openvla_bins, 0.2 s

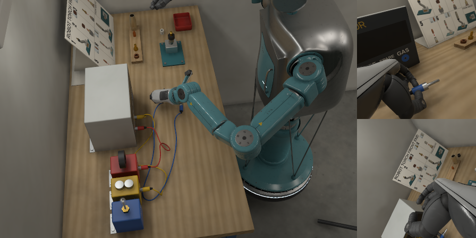R -85 -388 1369, -59 77 -25, -52 -12 85, 13, tips 17 27 106, 17 67 108, 6 43 74. L -63 -78 1569, 3 16 99, 100 -1 -3, 2, tips 18 -34 106, 19 -58 108, 7 -44 64. Base. Camera 1244, -3 -59 -80

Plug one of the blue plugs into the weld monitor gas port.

128 128 128 128 128 128 34 128 128 128 128 128 128 128 128 128 127 128 127 130 125 120 0 129 127 127 128 129 127 128 128 128 128 128 128
